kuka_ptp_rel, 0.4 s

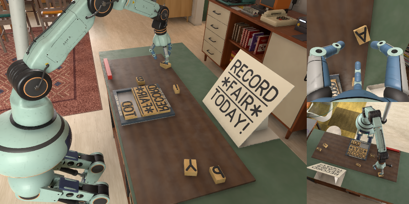R joints -27 36 68 -4 55 56, 570 293 886, 16 10 -98, 87 -48 9, 71, tips 0 -44 146, 38 22 147, -37 22 147. Torso joints 165. Base. Camera 192 -799 1435, 23 77 -60, 96 -28 0

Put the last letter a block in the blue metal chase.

PTP_REL {A1 -2.02, A2 11.22, A3 -19.36, A4 -2.47, A5 9.39, A6 9.41}
GRIP(71.6)
